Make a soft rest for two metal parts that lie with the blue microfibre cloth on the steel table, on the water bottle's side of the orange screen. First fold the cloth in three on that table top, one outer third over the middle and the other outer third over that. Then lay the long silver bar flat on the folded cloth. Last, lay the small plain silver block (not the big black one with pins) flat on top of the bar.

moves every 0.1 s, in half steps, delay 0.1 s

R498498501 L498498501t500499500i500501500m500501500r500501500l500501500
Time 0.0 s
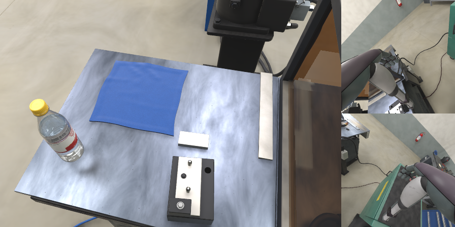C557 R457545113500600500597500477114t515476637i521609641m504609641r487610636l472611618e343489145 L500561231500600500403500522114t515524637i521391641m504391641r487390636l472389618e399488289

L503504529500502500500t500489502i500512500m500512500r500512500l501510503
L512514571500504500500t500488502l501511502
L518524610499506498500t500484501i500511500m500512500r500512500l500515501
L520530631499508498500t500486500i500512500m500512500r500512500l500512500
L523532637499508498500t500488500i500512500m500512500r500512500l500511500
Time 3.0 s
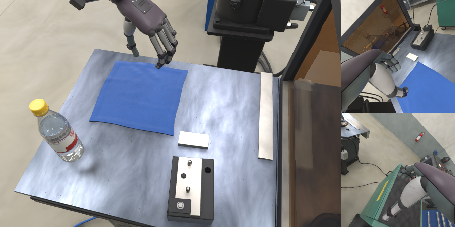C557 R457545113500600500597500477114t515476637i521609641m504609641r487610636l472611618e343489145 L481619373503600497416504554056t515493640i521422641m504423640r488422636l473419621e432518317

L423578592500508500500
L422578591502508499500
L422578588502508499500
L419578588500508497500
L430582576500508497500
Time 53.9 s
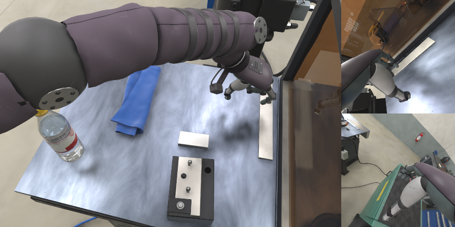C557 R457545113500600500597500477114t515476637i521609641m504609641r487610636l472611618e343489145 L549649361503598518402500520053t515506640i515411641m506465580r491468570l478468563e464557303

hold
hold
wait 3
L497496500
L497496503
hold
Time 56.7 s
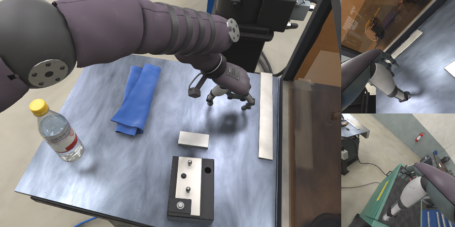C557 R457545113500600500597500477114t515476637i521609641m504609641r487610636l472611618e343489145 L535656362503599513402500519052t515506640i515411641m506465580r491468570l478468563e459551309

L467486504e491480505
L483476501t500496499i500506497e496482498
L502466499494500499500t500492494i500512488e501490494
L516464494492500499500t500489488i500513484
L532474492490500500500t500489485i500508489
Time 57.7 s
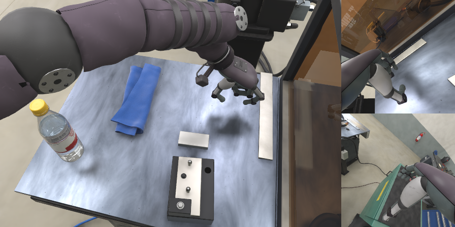C557 R457545113500600500597500477114t515476637i521609641m504609641r487610636l472611618e343489145 L542651360502600500402502520026t515488624i516429623m506465579r491468570l478468562e460557310

Lt500500497i500499499m500500501r500500501l500500501
Li500500499
hold
Lt500501500
L502496499502500499500t500506508i500489515
L506494498504500499500t500514517i500484518
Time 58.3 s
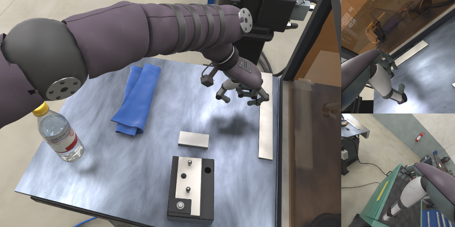C557 R457545113500600500597500477114t515476637i521609641m504609641r487610636l472611618e343489145 L543652359502600499402502519027t515488622i515427623m506465580r491468570l478468563e460559310

L513490497507500499500t500514515
L517490496510500500500t500510509i500494504
L523488496512500498500t501503502
L526490497513500497500t502502501
L529490497516500497500t501502500
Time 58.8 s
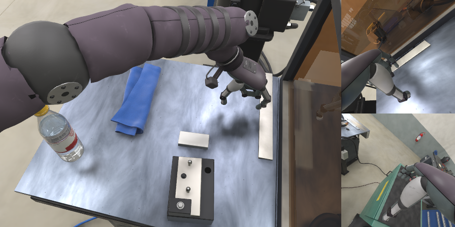C557 R457545113500600500597500477114t515476637i521609641m504609641r487610636l472611618e343489145 L546651359502600504402501519051t516504640i515411641m506465580r491468570l478468563e461559308

L530494499516500497500t499501500
L532498497516500497500t498500500
L532502497516500497500
L530502496516500497500
L527504495515500496500
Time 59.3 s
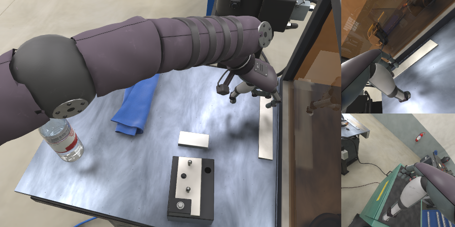C557 R457545113500600500597500477114t515476637i521609641m504609641r487610636l472611618e343489145 L552650360504599515402501520052t515505640i515410641m506465580r491468570l478468563e464561304

L523508494510500497500
L519514497
L512522498504500499500
L504524499
L500520500
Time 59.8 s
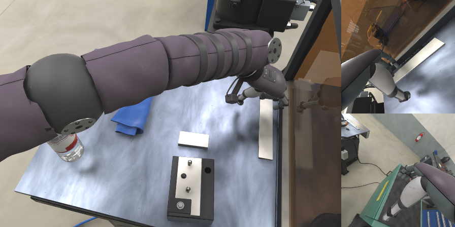C557 R457545113500600500597500477114t515476637i521609641m504609641r487610636l472611618e343489145 L557653359505598521402501520052t515505640i515410641m506465580r491468570l478468563e465566302

L499516498
L499510498
hold
L496502498
L490502498
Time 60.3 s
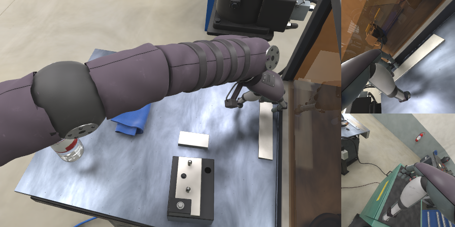C557 R457545113500600500597500477114t515476637i521609641m504609641r487610636l472611618e343489145 L558656360506597522402501520052t515505640i515412641m506465580r491468570l478468563e465569302

L484502500i501497500
L480500501
L476500502i501500500
L472500500
L472502500i500503500
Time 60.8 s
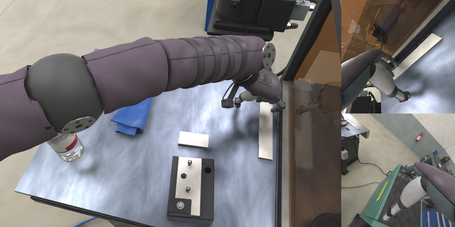C557 R457545113500600500597500477114t515476637i521609641m504609641r487610636l472611618e343489145 L555656360506597522402502519055t515505640i515406640m506465580r491468570l478468563e465564303

Li501506500
Li501507500
Li501507500
Li500507501
Li500508501
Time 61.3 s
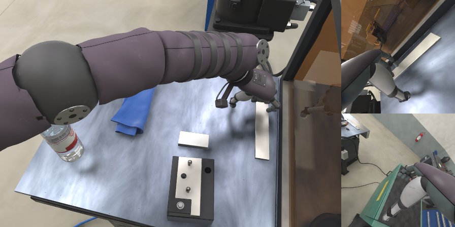C557 R457545113500600500597500477114t515476637i521609641m504609641r487610636l472611618e343489145 L553656360506597522402502520054t515505640i515407641m506465580r491468570l478468563e464561303

L496500498
L499496498i501509500
L504492499500500503500
L514490499499498506500i501507500
L522492495499496508500
L519498495498496507500
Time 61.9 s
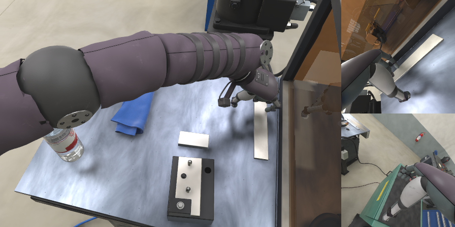C557 R457545113500600500597500477114t515476637i521609641m504609641r487610636l472611618e343489145 L554655360504598522402500519050t515505640i515415641m506465580r491468570l478468563e465563302

L511504494i500496500
L502506499i500495500
L499504498i499495500
L492502499
L484500500498500501500i500499500
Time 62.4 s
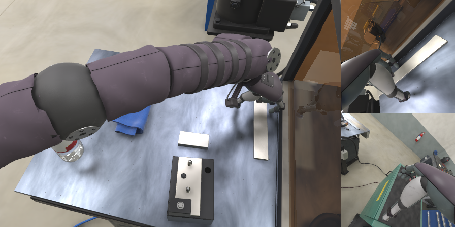C557 R457545113500600500597500477114t515476637i521609641m504609641r487610636l472611618e343489145 L556657359501598521402498518052t515505640i515411641m506465580r491468570l478468563e465569302

L473498502497500500500
L464496504496500501500
L457498504496500501500
L453498505494500502500
L453498505494500502500i500504500e491466508
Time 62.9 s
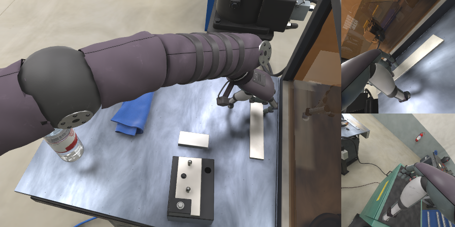C557 R457545113500600500597500477114t515476637i521609641m504609641r487610636l472611618e343489145 L550657360501598519402498518054t515505640i515408641m506465580r491468570l478468563e465563303

L453496505494500502500e491468508
L453496505494500502500
L454496504i500504500
L453498505494500499500i500504500
L457498504494500499500i500505500
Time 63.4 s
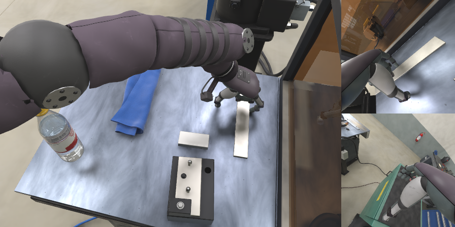C557 R457545113500600500597500477114t515476637i521609641m504609641r487610636l472611618e343489145 L541657361500599515402497518053t515505640i515409641m506465580r491468570l478468563e462556305

L473496505496500501500
L492492499
L506482498
L512472495498500501500t500496500i500502500
L513466497492500499500t500492494i500499500
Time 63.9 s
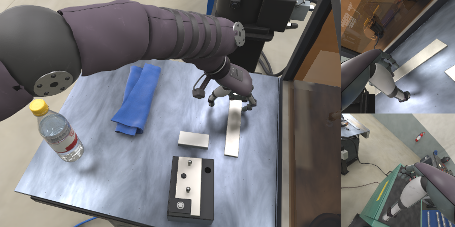C557 R457545113500600500597500477114t515476637i521609641m504609641r487610636l472611618e343489145 L538655361500599512402497518050t515505640i515414641m506465580r491468570l478468563e461552306

L516470497485500497500t500489488i500498500
L519480495479500497500t500490485
L521492493479500497500t500494489
L515496493t500497497i500503500
Lt500493501i500514499m500500498r500500497l500500498
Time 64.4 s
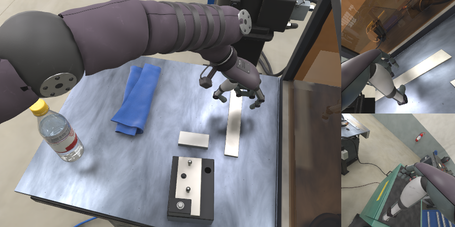C557 R457545113500600500597500477114t515476637i521609641m504609641r487610636l472611618e343489145 L542651360501600502402501518037t515491624i515412641m506465580r491468570l478468563e460556309

Lt500498498i500510489m500500501r500500499l499500500
Li500510482m500500501l500500501
Lt500502498i500503489m500500501l500500501
Lt500493498i501507498m500500498r500500499l500500498
L497506500t500498499i500501500m500500499r500500501l500500499
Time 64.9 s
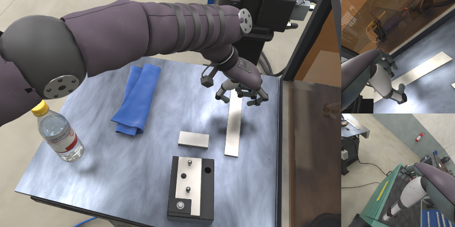C557 R457545113500600500597500477114t515476637i521609641m504609641r487610636l472611618e343489145 L542651359501600500402501518025t515487622i515428626m506465579r491468569l478468562e460558310

L497522500500502500500t500502499i500500496m500500501l500500501
L496534501m500500501l500500501
L496540501
L498536501t500501500
L499532498
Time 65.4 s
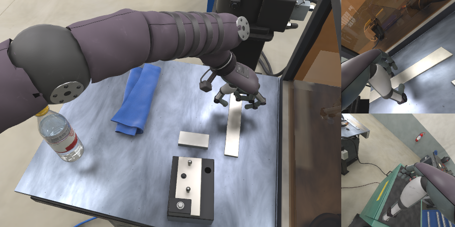C557 R457545113500600500597500477114t515476637i521609641m504609641r487610636l472611618e343489145 L542658360501600500402501519027t515488622i515428622m506465580r491468570l478468562e460563311

L499524498
L497518500
L499510498
hold
hold
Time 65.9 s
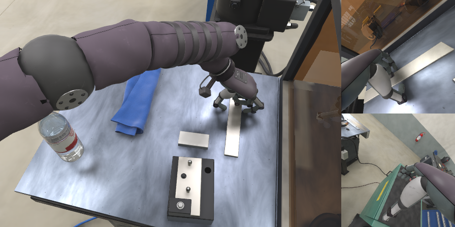C557 R457545113500600500597500477114t515476637i521609641m504609641r487610636l472611618e343489145 L542662360501600500402501519027t515489622i515428622m506465580r491468570l478468562e460566311

L499502498499502498500
Lt500495500i500505500
hold
Li500505500
Lt500496500i500505500
Li500502500
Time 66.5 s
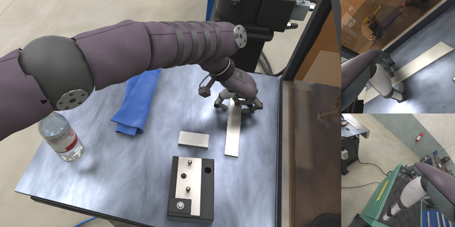C557 R457545113500600500597500477114t515476637i521609641m504609641r487610636l472611618e343489145 L542662360502600499402502519021t515485622i515433622m506465580r491468570l478468562e460567312

Lt500497500i500499500
Lt500502500i500501500
Lt500496499i501508497m500500498r500500498l500500499
Lt501489498i503515494m500500496r500500496l500500497
Lt501483497i503518492m500500496
Lm500500496r500500496l500499497
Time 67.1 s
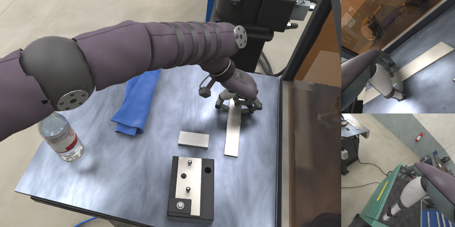C557 R457545113500600500597500477114t515476637i521609641m504609641r487610636l472611618e343489145 L542662360502600499402502520016t515482621i516436622m506465576r491468567l478468560e460567312

Lt501483496i503518491m500500496r500499496l500499497
Lt502483496m500500496l500499497
Lm500500496r500499497l500499497
Lm500500496r500499497l500499497
hold
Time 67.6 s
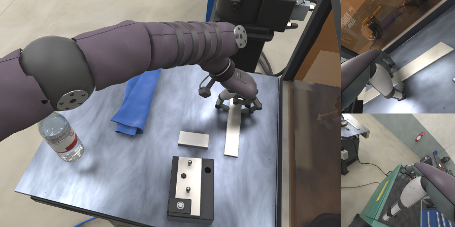C557 R457545113500600500597500477114t515476637i521609641m504609641r487610636l472611618e343489145 L542662360502600499402502520016t515482621i515435622m506465570r491467562l478467556e460567312

Lm500499497r500499497l500499497
hold
hold
L497494500m500498498r500498499l499499499
L497488500
L497484500
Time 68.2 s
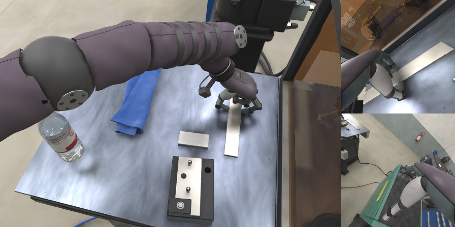C557 R457545113500600500597500477114t515476637i521609641m504609641r487610636l472611618e343489145 L542662360502600499402502520017t515481622i515435623m506463566r491464558l477465552e460567312

L499476498
L499470498
L502462499
L499462498
L499460498
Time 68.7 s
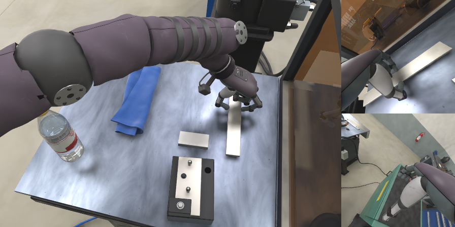C557 R457545113500600500597500477114t515476637i521609641m504609641r487610636l472611618e343489145 L542658360502600499402502520018t516482622i515436623m506462565r491464558l477465552e460563311

hold
hold
hold
hold
hold
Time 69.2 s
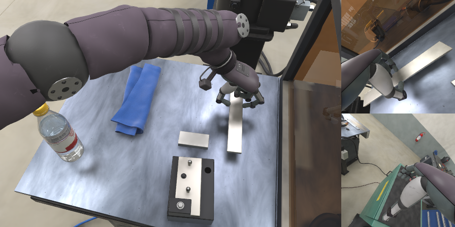C557 R457545113500600500597500477114t515476637i521609641m504609641r487610636l472611618e343489145 L542655360502600499402502520018t516482622i515436623m506462565r491464558l477465552e460560311

hold
L499490498
hold
Lt500482494i504518491
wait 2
L486482501
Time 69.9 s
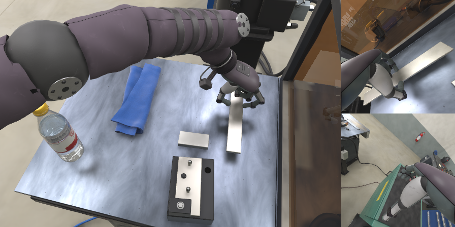C557 R457545113500600500597500477114t515476637i521609641m504609641r487610636l472611618e343489145 L542655360502600499402502520017t516481622i517436623m506462565r491464558l477465552e460560311

L473472502
L463464505
L457464504e490448498
L448470507
L440476509
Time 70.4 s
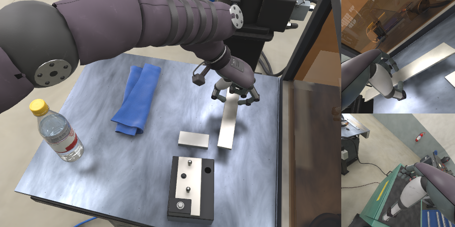C557 R457545113500600500597500477114t515476637i521609641m504609641r487610636l472611618e343489145 L536650360502600499402502520017t515481622i517436624m506462565r491464558l477465552e457551311

L434484511
L431488511
L430492509
L430492509
L428494510
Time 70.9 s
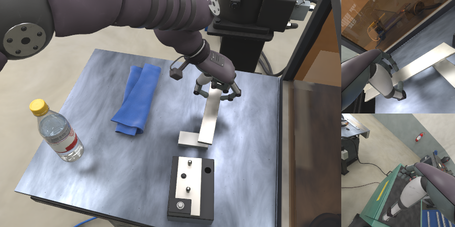C557 R457545113500600500597500477114t515476637i521609641m504609641r487610636l472611618e343489145 L525649362502600500402502519017t515481622i517436624m506462565r491464558l477465552e453543313

L428494510
L428494510
L430492509
L429492512t502483495
L430494509
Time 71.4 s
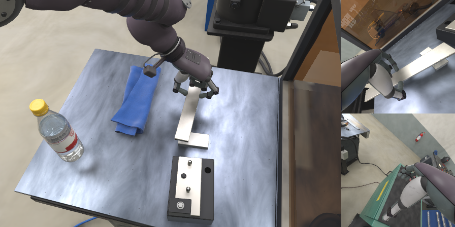C557 R457545113500600500597500477114t515476637i521609641m504609641r487610636l472611618e343489145 L509649365502600500402502519017t515481622i517436624m506462565r491464558l477465552e446535317

L430494509
L430494509
L429494512
L429494512e478484511
L428494510
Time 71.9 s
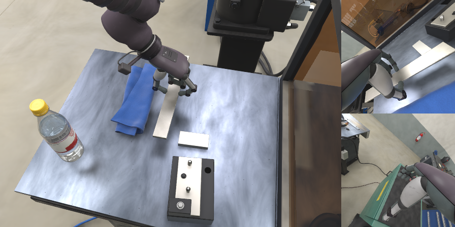C557 R457545113500600500597500477114t515476637i521609641m504609641r487610636l472611618e343489145 L496649367502600500402502519017t516481622i517436624m506462565r491464558l477465552e441531320

L430494509
L432496509
L435502510
L441508507
L447512508
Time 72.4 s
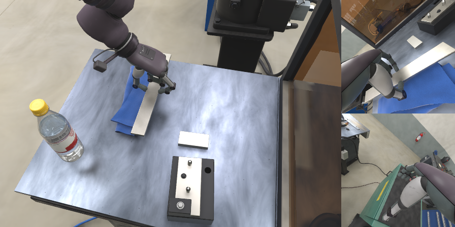C557 R457545113500600500597500477114t515476637i521609641m504609641r487610636l472611618e343489145 L481650369502600499402502519017t516481622i517436624m506462565r491464558l477465552e435528323

L453516505
L458518506t503483494
L471518503
L481518503
L492518499
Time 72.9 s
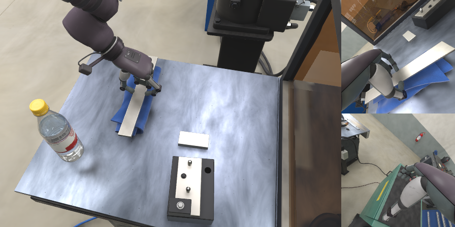C557 R457545113500600500597500477114t515476637i521609641m504609641r487610636l472611618e343489145 L473654371502600499402502519017t517481622i517436623m506462565r491464558l477465552e433530326

L494518499
hold
L499502498t499481494i502520489
hold
hold
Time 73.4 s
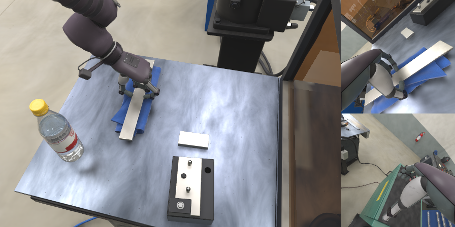C557 R457545113500600500597500477114t515476637i521609641m504609641r487610636l472611618e343489145 L472658371502600499402502519017t517481622i516436623m506462565r491464558l477465552e433532327

hold
hold
hold
L499498498t500482494i503520490m500500501
L499496498t499488497i502512494m500502504r500502503l501501503
Lt498499499i500500498m500503509r500504508l501503507
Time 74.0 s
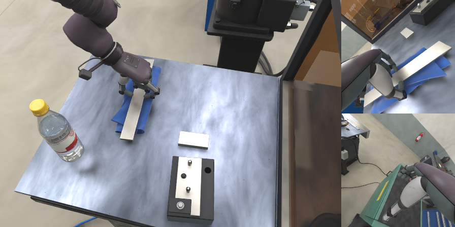C557 R457545113500600500597500477114t515476637i521609641m504609641r487610636l472611618e343489145 L472658371502600499402502520017t516482622i515436623m506462566r491464558l477465552e433532327

L497494500t500507500i500491499m500500509r500502507l501502506
Lt499508500i499490499m500500508r500501507l500501506
L499494498t499509500i500491500m500501506r500501506l500501505
Lt499503499i500498500
L499492498
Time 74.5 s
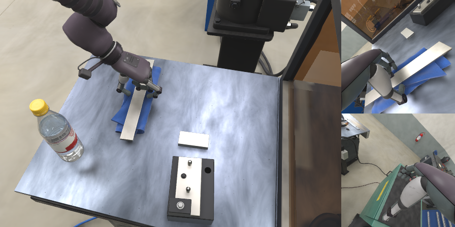C557 R457545113500600500597500477114t515476637i521609641m504609641r487610636l472611618e343489145 L472657371502600499402502519030t515490622i515426622m506465579r491468569l478468562e433532327

L499478498t500499500m500500501
L499460498
L499446498
L496444498
L497458500
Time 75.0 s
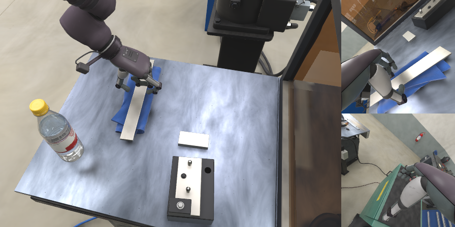C557 R457545113500600500597500477114t515476637i521609641m504609641r487610636l472611618e343489145 L472650371502600500402502519029t515490622i515427622m506465580r491468570l478468562e431527325

hold
hold
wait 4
L499500498
hold
hold
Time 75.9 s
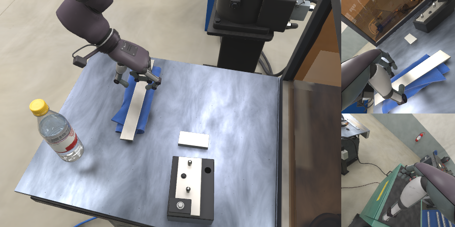C557 R457545113500600500597500477114t515476637i521609641m504609641r487610636l472611618e343489145 L472648371502600499402502519029t515490622i515427622m506465580r491468570l478468562e431525324

hold
L516486482t500503504i500494509
L536478462501498502500t501509513i500484518
L558474444t500521516i500478515
L567480434t500519511i500485507
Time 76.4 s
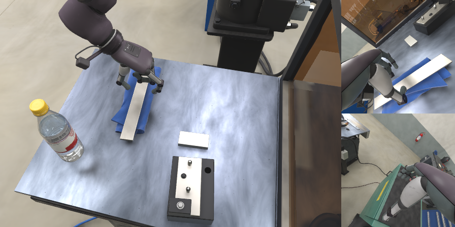C557 R457545114500600500597500477114t515476637i521609641m504609641r487610636l472611618e343489145 L476646368502600499402502519042t516496632i515414637m506465580r491468570l478468562e431524323

L573488429501498502500t501512504i500493501
L575494425t501503501i500498501e529486460
L578496425500498500500t500502500e532490458
L578498425500498500500e532494460
L580498424500496500500t499501500
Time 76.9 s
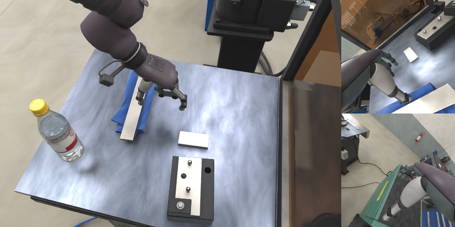C557 R457545113500600500597500477114t515476637i521609641m504609641r487610636l472611618e343489145 L491644353501600500402501518064t516513639i515402641m506465580r491468570l478468563e436520315

L578498425
L573502429
L566508435501498502500
L553516448
L538522461
